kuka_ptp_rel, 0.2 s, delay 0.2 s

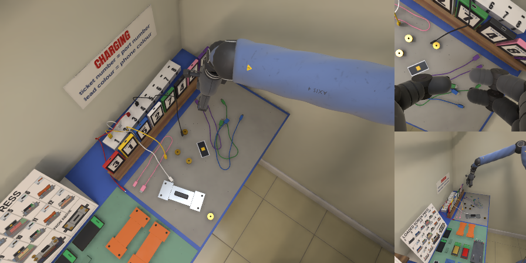R joints 14 134 -57 90 -40 35 -168, 317 -1048 1069, 14 -15 -98, -31 -94 10, 22, tips 0 -23 158, 15 21 160, -15 21 160. Torso joints 597. Base. Camera 427 -610 1880, -8 -35 -94, -98 19 1

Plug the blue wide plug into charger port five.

PTP_REL {A1 -6.87, A2 1.64, A3 -5.45, A4 1.05, A5 12.91, A6 1.91, A7 -0.31}
GRIP(20.0)
SET_torso({t1 1.7})
